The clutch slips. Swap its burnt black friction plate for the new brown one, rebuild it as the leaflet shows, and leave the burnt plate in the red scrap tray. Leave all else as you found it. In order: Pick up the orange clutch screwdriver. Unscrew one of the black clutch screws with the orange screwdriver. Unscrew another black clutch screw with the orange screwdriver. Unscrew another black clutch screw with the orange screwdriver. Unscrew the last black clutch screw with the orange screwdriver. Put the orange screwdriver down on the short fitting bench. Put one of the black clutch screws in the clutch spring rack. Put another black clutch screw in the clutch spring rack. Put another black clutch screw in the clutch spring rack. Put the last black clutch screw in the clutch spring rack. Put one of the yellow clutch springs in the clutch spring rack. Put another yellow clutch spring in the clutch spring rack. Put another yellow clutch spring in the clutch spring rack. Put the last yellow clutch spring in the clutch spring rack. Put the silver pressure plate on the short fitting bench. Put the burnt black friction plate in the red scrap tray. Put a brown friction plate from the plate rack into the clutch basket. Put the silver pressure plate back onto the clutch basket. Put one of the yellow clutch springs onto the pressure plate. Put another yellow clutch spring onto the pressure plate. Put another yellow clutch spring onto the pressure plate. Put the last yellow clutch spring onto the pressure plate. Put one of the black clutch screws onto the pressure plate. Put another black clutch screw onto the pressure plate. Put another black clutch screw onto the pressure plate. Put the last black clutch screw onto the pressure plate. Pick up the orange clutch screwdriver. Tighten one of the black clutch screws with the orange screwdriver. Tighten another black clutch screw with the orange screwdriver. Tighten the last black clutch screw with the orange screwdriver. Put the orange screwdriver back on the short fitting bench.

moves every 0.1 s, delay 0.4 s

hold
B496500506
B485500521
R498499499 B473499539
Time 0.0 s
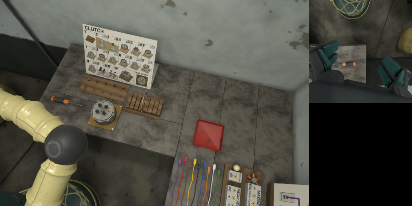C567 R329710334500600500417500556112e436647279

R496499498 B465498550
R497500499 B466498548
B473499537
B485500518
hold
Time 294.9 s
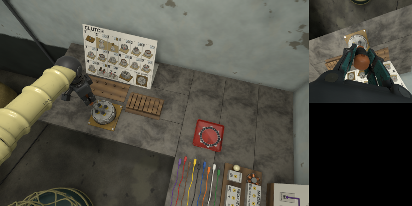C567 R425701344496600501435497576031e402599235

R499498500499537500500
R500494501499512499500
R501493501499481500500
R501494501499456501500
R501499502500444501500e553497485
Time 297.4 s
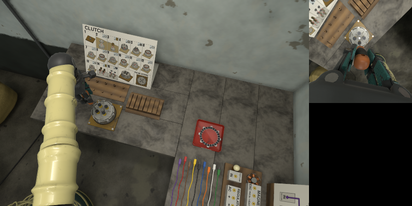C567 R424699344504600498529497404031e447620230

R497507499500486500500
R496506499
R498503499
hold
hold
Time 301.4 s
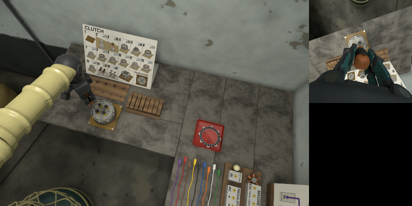C567 R425699344495600500427497568031e403599234

R498500500500442500500
R498500500500442501500
R498501500500442501500
R499501500500442500500e531520498
R499500500501442500500
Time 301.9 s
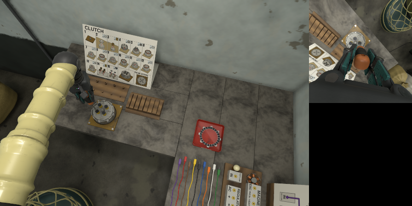C567 R425699344498600496403497477031e425606232

R499499499500442500500
R499499498500442500500
R499500498500442500500e528522497
R500500498500443500500
R500500499500444501500
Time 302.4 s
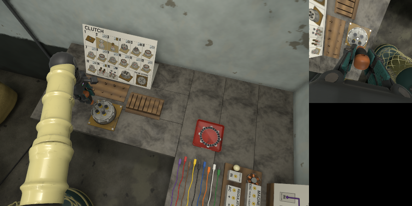C567 R424699345503600497485498401031e442616230

R499500499500445501500e522522499
R498503499500463500500
R498507498500485500500
R497506498
hold
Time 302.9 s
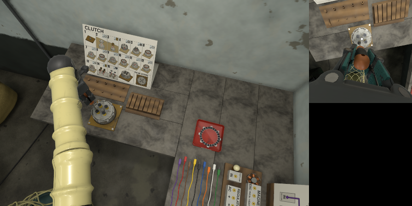C567 R424699344504600501580498440031e455627229

hold
hold
R499502501499523500500
R499502501499547500500e482484505
R498503502498557500500
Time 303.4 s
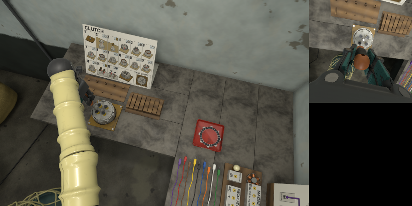C567 R423701343504600503592498461031e459631228

R499503502499559500500
R499503501499559500500e475480505
R500503501499559500500
R501503502499559500500
R501503502499559500500e471481505
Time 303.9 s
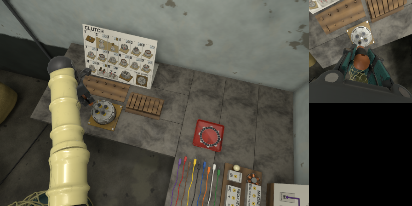C567 R423701344503600499549498413031e453626229

R501503501499559499500
R501503501499559499500
R502503501499560499500e467482505
R502503500498559499500
R502503499499559500500
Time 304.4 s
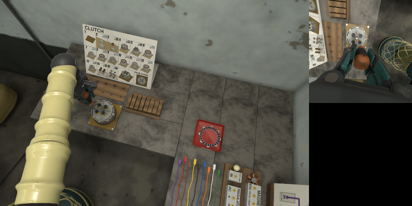C567 R423701344500600497455497411031e440615231

R502503499499559499500
R501503499499559499500
R501503499498560499500e456487507
R501503498499560500500
R500503497499559500500
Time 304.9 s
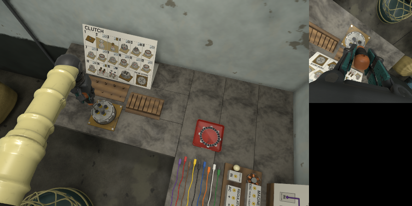C567 R425701344496600499401496509031e423605232

R499503498498559499500
R498503499498559499500
R498503498498559499500
R499502498499557499500e448503516
R500498499499538499500
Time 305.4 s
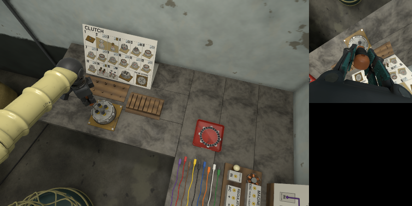C567 R425701343495600503462495593031e400598234

R500494500499512499500
R501493501499481500500
R500495501499456500500
R502499502500445500500
R500500502500443501500
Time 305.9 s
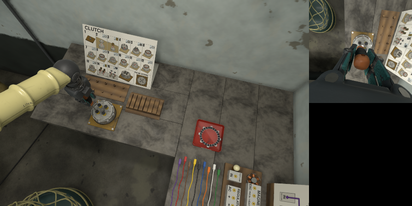C567 R425701343498600505545496589031e375598241

R499499502500442501500
R500499501501442501500
R500500501501443501500e549510491
R499500501500442500500
R499500501500441500500
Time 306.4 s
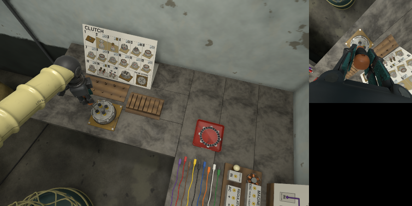C567 R425699344496600501463497593031e393597236

R498500501500442500500e541516496
R499500500500442500500
R499500500500443500500
R498500500500443500500
R498499500500443501500e532519497
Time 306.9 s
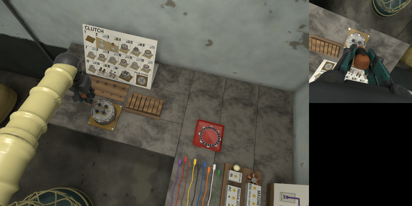C567 R425699344497600497401497510031e417603232

R499499499500442501500
R500499499500442500500
R499500499500442500500e529521498
R498500499500442500500
R500501499500442501500
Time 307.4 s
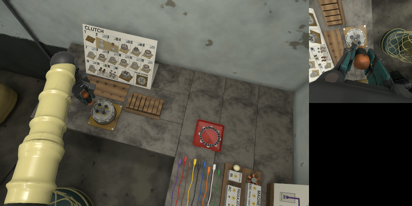C567 R424699344501600496445497417031e436612231

R500501498500443501500
R499500499500443500500e524522498
R499500499500446500500
R499504500500463500500
R499509499500485500500
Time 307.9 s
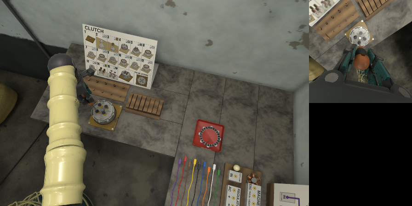C567 R424699344504600499549497413031e450623229

R498508499500497500500
hold
hold
R500504501499512500500
R499505501499524500500e492494503
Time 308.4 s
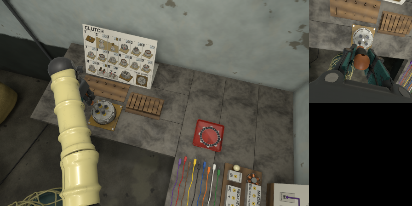C567 R424701343503600502592498460031e459632229

R499505501499528499500e490492503
R499505501499529500500e490491503
R500505500500529500500e490490502
R500505500500528500500e489490502
R500505500499529500500e488491503
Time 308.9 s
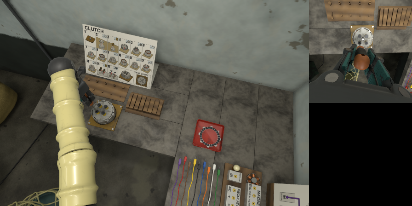C567 R423701343504600501581497442031e458630229

R500505501499529500500e487491504
R500504501499529500500e487490503
R500504501499529500500e488491503
R500504501499528500500e488491503
R500504501499528500500e487491503
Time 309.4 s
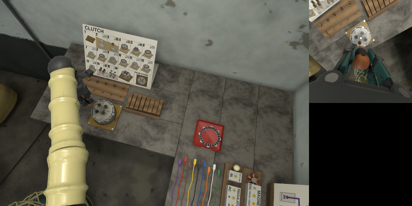C567 R423701344503600499541498409031e452625229

R500504500499529500500e487491503
R500504500499529499500e487491502
R500504500499529499500
R501505500499529500500
R501505500499529500500
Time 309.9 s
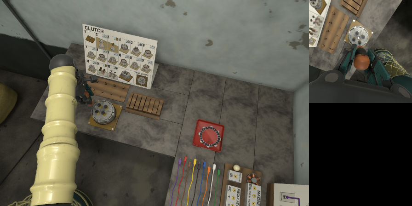C567 R423701344502600497496497400031e446620230

R500505500499529500500
R500505500499529499500
R500505500499529499500
R501504499499529500500e486493503
R501504499499528500500e487493503
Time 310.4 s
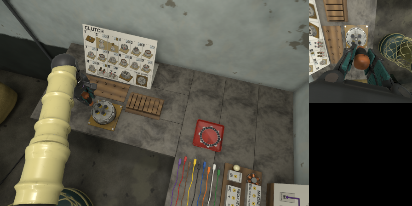C567 R424701344500600497442497418031e439615230

R500504499499528500500e484492504
R500504500499529500500e482492504
R500505500498529500500e482493505
R500505500498528500500e483493505
R500500500500491500500
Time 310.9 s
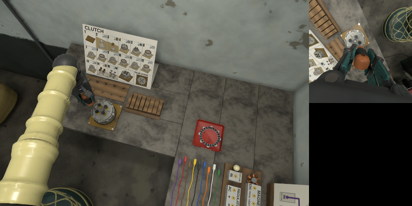C567 R424701344498600497409497458031e431610231

hold
hold
hold
hold
R499503501500504500500
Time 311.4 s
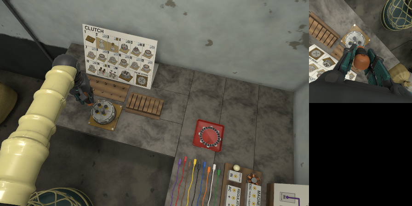C567 R424701344498600498403498474031e426607231

R500504501499506500500
R499505501499507500500
R499505501499508500500
R500505501500508500500
R500505500500507500500
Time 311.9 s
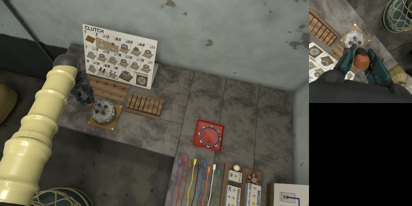C567 R424701344498600497403497476031e427607231

R500505500500507500500
R500505500500508500500
R500505500500508500500
R500505500500508500500
R500505500499509500500
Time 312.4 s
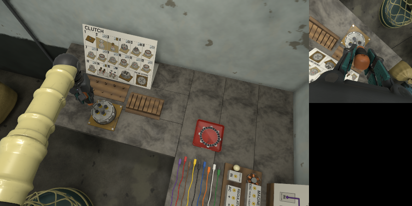C567 R424701344498600497401497489031e424606232

R500505501499509500500
R500500501500499500500
R500500500
hold
hold
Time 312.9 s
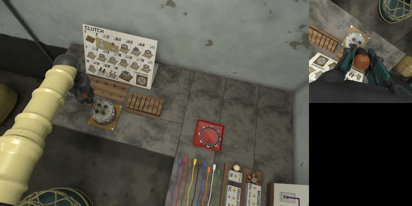C567 R424701344497600497400497502031e422605232

hold
hold
R500500501500498501500
R500500501499496501500
R500498501
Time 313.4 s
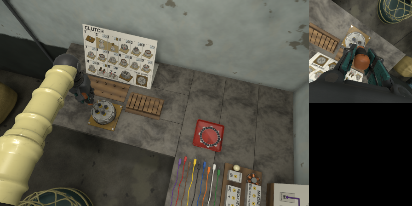C567 R424701345498600498400498499031e422605232

R499496501500499500500
R499494500
hold
hold
hold
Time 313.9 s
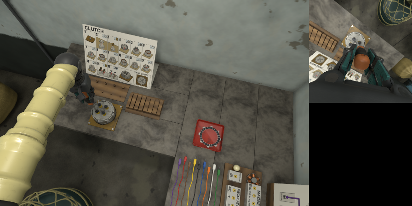C567 R424701345497600497400497496031e422606233

R504496504500475500500
R509494507500450500500
R514497507500441500500
R513499506500441500500e537525502
R510499505500442500500
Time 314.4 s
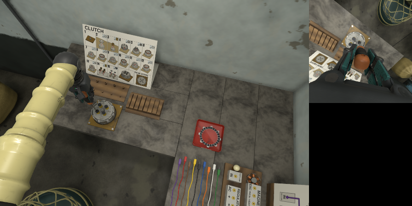C567 R424700345497600497400497491031e422605232

R511500505500443500500
R512501506500444500500
R511500505500445500500
R507499503500445500500e525521499
R503499500500444500500e525521497
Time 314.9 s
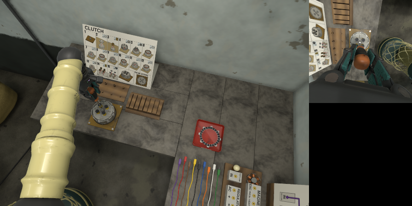C567 R430698348502600496452497412031e440617233

R501500499500445500500
R500501499499445500500
R499501499499456500500
R499500500500478501500e509510499
hold
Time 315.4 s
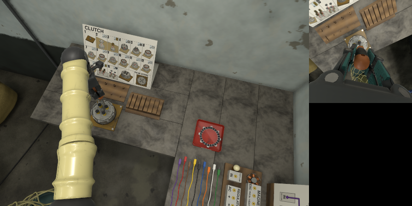C567 R435698350505600500561497421031e453628233

hold
hold
hold
R500500499
R500501499
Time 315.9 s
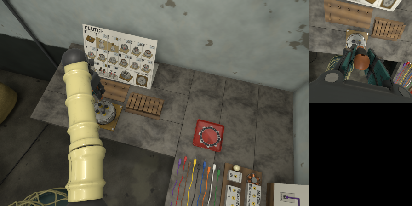C567 R435699350504600501592497461031e459634232

R501504500
R501507501
R501506501
hold
hold
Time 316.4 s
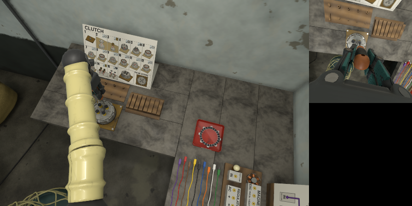C567 R435699350504600501592497460031e459634232

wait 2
R500504501499523500500
R500504502499546500500e485487505
R499504502499554499500e482484506
R499504501499556499500e480482505
R500504501500557500500e479482504
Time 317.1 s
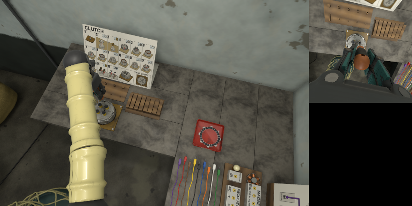C567 R435700350504600502592498460031e460635232

R500504501500558500500e478483505
R500503501499559499500e476482505
R500503502499559499500
R501503501499558499500
R501503500499559499500
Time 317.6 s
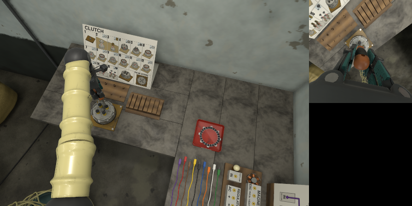C567 R435700351502600498521498402031e451626234

R501503500499559499500e473484504
R501503500499559499500
R502503500499559500500
R502503499499559500500
R501503499499559499500e466485506
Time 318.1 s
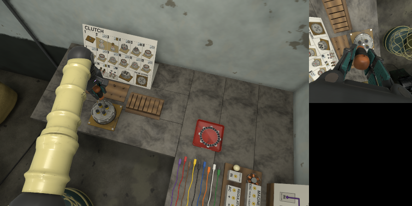C567 R436700351499600497423497436031e437616236

R500503498499559499500
R500503498499559499500
R500503498499559500500
R499503498499559500500
R499503498499558499500
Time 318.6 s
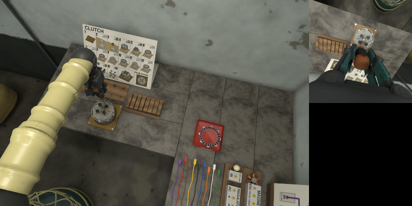C567 R437700351496600499404497529031e422608238

R498503498499559499500e453497515
R498503499499558500500
R499499499499539500500
R499495499
R500494500499484499500
